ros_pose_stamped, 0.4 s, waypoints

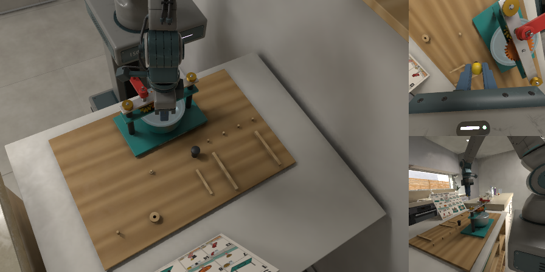R 511 -126 248, 1 0 -100, -92 39 -1, 19. Base. Camera 927 -333 954, -38 33 -87, 50 86 11
pose: {position: {x: 0.5111, y: -0.1258, z: 0.2476}, orientation: {x: -0.552, y: 0.834, z: -0.002, w: 0.003}}
gripper: {position: 0.0191}
base: {forward: 0.0000, left: 0.0000, turn_left: 0.000}

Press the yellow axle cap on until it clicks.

pose: {position: {x: 0.4240, y: -0.1347, z: 0.2754}, orientation: {x: -0.552, y: 0.834, z: 0.000, w: -0.001}}
gripper: {position: 0.0001}
